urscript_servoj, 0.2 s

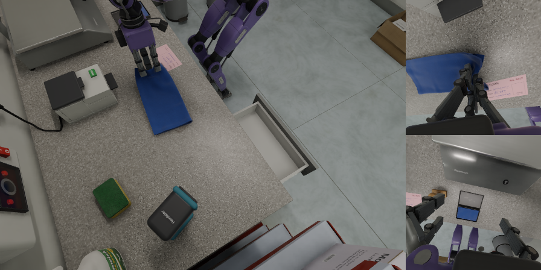R joints 118 43 -54 93 -85 111 -102, 562 30 1081, 0 0 -100, 0 -100 0, 128. L joints -21 129 39 98 107 -72 24, 556 398 966, 2 15 -99, -9 -98 -16, 0. Torso joints 380. Camera 649 935 1550, -20 -35 -91, -87 49 0
servoj([2.0580, 0.7540, -0.9379, 1.6299, -1.4903, 1.9385, -1.7857]) # right
rq_move(0) # right
servoj([-0.3613, 2.2500, 0.6882, 1.7045, 1.8714, -1.2568, 0.4176]) # left
rq_move(255) # left
set_torso([0.380])

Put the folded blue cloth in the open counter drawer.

servoj([2.0580, 0.7536, -0.9384, 1.6289, -1.4910, 1.9383, -1.7866]) # right
servoj([-0.3356, 2.2425, 0.6915, 1.6949, 1.8791, -1.2922, 0.4038]) # left
